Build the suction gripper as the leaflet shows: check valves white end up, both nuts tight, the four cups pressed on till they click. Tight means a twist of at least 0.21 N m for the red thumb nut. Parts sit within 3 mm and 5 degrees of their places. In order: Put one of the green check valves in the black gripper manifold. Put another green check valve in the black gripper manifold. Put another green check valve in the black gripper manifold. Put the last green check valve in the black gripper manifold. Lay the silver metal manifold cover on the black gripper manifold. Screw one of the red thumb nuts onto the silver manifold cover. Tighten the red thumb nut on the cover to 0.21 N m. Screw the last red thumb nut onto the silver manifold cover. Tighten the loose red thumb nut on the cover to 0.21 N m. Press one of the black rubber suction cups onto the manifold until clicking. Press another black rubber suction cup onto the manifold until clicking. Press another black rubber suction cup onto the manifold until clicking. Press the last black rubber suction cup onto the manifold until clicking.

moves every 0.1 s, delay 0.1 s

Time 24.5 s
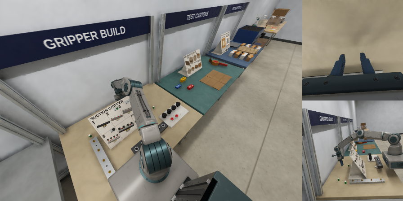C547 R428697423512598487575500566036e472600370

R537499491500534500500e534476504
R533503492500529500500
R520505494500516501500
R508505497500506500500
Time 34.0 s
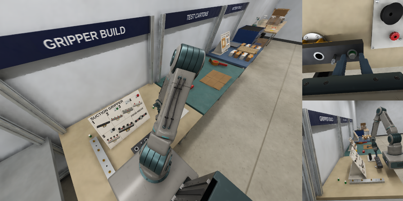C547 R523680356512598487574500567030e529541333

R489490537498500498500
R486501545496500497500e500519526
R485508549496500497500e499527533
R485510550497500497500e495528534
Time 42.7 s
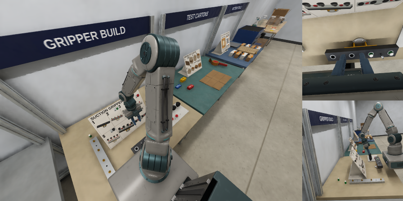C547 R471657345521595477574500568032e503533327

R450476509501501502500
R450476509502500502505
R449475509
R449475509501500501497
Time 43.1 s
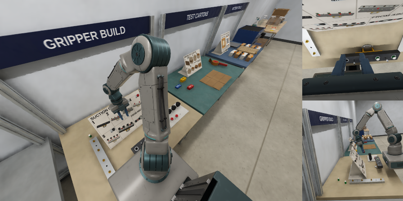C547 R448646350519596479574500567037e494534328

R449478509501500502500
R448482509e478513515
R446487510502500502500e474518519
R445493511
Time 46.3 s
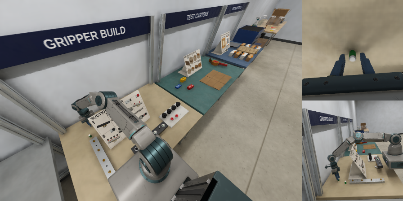C547 R369702367512598487574500567036e436604348

R500499500500500500464
hold
R500500500
hold
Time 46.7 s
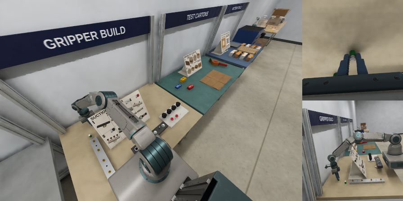C547 R369702367512598487574500567016e436604348

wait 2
R500491500
R500480500
R500463500
R501451499
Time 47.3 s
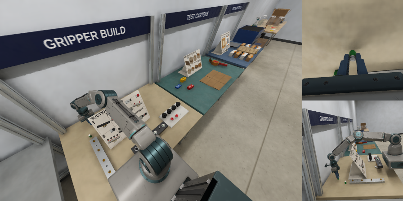C547 R369697367512598487574500567016e436601348

R500443500
R501441500
R502441500e511470497
R504441497
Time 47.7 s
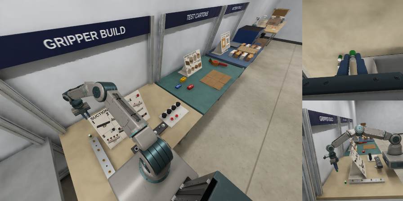C547 R369674367512598487574500567016e440587347

R510444494
R517447489
R526452484
R532456480
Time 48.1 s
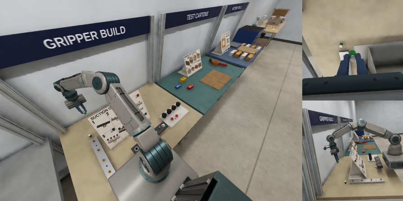C547 R376648362512599487574500567016e450567343

R538463475e538455490
R542469472
R546475471
R548478471
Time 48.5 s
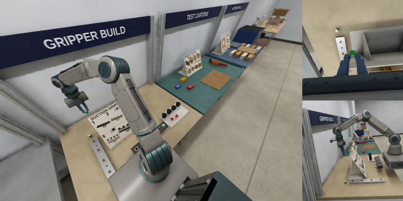C547 R390636353512599487574500567016e462553339

R551485474
R554492478e541469475
R556503483
R556513487
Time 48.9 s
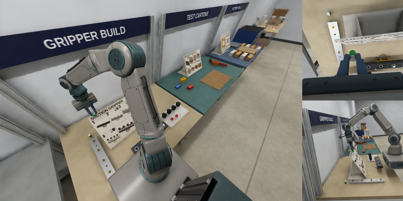C547 R411631343512599488574500567016e479537329

R553523491
R549530495
R546535499
R542539499
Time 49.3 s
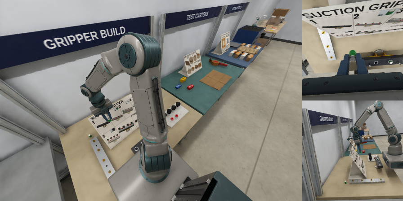C547 R433641339512598487574500567016e490530320

R533544499
R524547499e497514526
R513539499
R505526499
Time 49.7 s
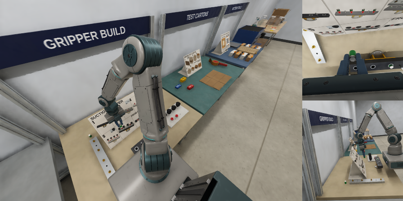C547 R446661338512598486574500567016e491535329

R501513499
hold
R500500500
hold
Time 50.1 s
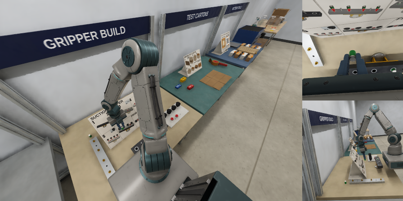C547 R446664338512598487574500567016e489536331

hold
hold
B496500500
B485500500
B470500501
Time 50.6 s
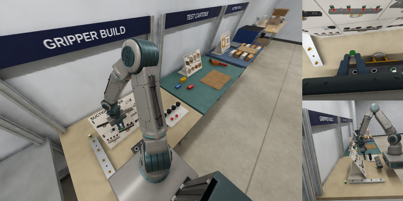C547 R446664338512598487574500567016e491536330

B455499506
B445499510
B441499508
B443498506
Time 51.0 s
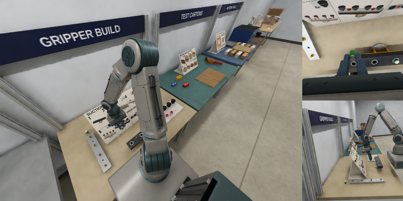C547 R446664338512598487574500567016e491536329

B449498506
B460498505
B474498502
hold
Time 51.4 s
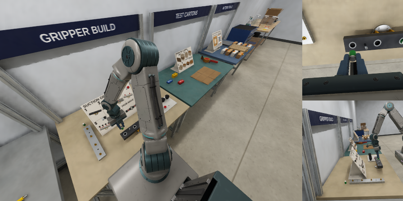C547 R446664339512598487574500567016e489536331

hold
hold
hold
hold
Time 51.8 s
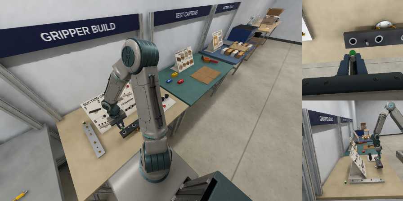C547 R446664338512598487574500567016e490536330

hold
hold
hold
hold
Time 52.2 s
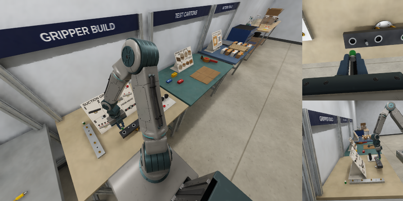C547 R446664338512598487574500567016e489536331

R500493500 B500500500
R500489500
R500502501
R499522502
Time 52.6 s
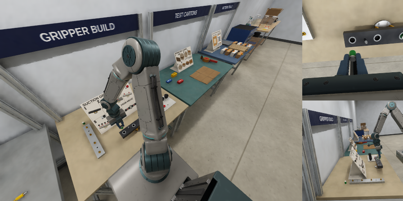C547 R446662339512598487574500567016e490535329

R499536503
R500538501
R500531500
R499521500
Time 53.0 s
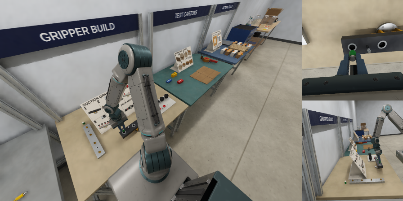C547 R446676339512598486574500567016e484542337

R499510500
hold
R501500500
hold
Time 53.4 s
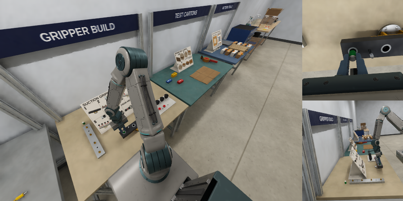C547 R446680339512598487574500567016e480545340

hold
hold
R500502500
R500505500
R500506500
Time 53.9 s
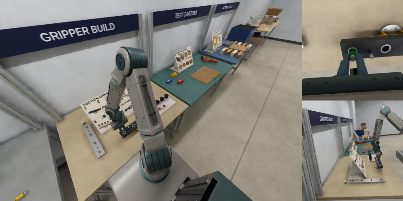C547 R446680339512598487574500567016e480545340

R500506500
hold
hold
hold
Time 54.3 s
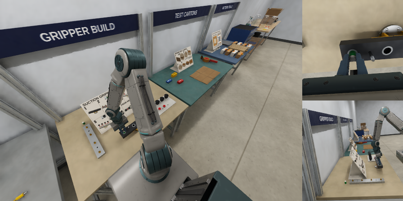C547 R446682339512598487574500567016e479547341

R500502500
R500505500
R500507500
R500506500500499500515
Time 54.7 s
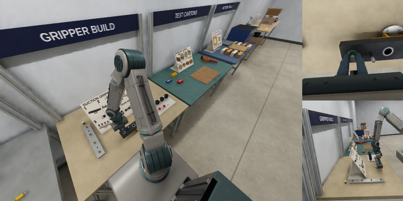C547 R446684339512598487574500567016e478547342

R500504500
R500501500500500500500
hold
hold
hold
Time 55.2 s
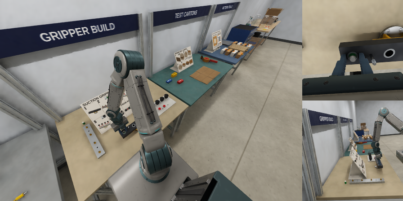C547 R446685339512598487574500567031e477548343

R499492500e507496499
R495485499
R478484499502502502500
R459488499503504503504
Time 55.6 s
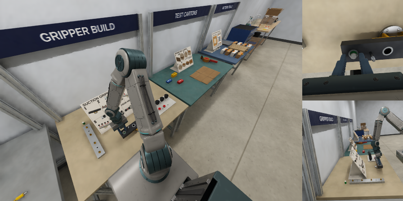C547 R442680339511599488575500567031e478546341

R446491499504506503500
R443493498504506503500
R443493498505506504500
R443493498505505504500e473507491
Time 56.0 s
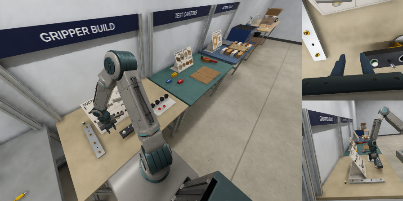C547 R420677339506600493580499560035e467547337

R443493498505506504500e474509492
R443493499505506504500
R443492500505506504500
R442492501505506504500
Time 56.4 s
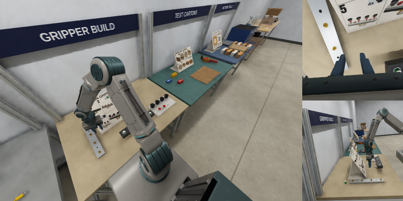C547 R399674338501600499584499554035e459550334

R443494503505506503500
R444498506506506503504
R445502511507507504500
R447506516507507504500
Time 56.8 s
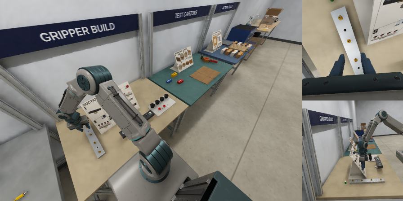C547 R372673341497600508589499545039e442559328

R451512524506507503497
R456518532506506503500e473540503
R465523539506506503500e477542507
R473527543506505503500e481543507
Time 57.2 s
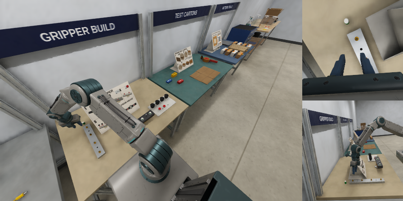C547 R354679353495598516593499536036e431575329

R477529543506505503500e482545506
R479529539506505502500e484546503
R486525527e490537503
R494521513502501501500
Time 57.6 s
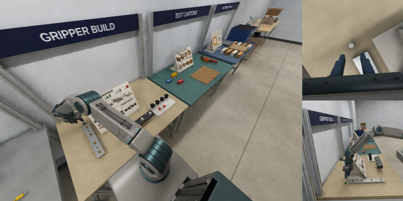C547 R346689367494597523595499530036e425589330

R500511504
R501504501
hold
hold
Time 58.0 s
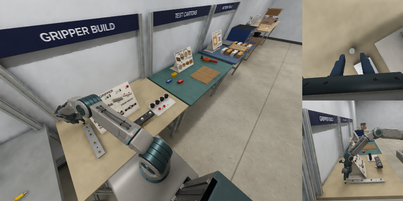C547 R346694368493597524595499530036e424596331

R499504503
R498509505
R498515507
R498518507
R499515504
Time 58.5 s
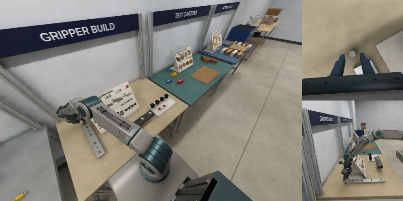C547 R345698371493597524595499530036e423602331

R499511501
R500505500
hold
hold
